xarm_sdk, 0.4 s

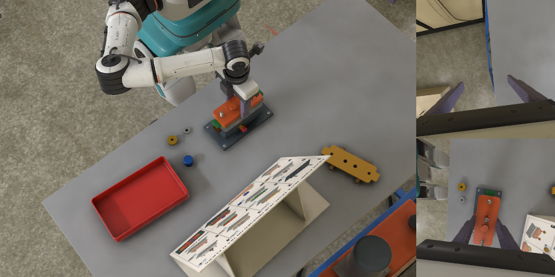R 435 -177 1017, 0 0 -100, 100 -4 0, 56. L 493 453 1059, 0 0 -100, 0 -100 0, 128. Base. Camera 1082 -727 2562, -36 24 -90, 65 76 -6
right.set_servo_cartesian([435.3, -176.6, 1016.6, 180.0, -0.1, 87.6])
right.set_gripper_position(370)
left.set_servo_cartesian([493.5, 452.9, 1058.6, -180.0, 0.0, 0.1])
left.set_gripper_position(850)
base.move(0.0, 0.0, 0.0)

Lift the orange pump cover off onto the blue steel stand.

right.set_servo_cartesian([434.8, -175.6, 1023.3, 180.0, -0.1, 87.6])
right.set_gripper_position(303)
left.set_servo_cartesian([493.4, 453.0, 1058.7, -180.0, 0.0, 0.1])
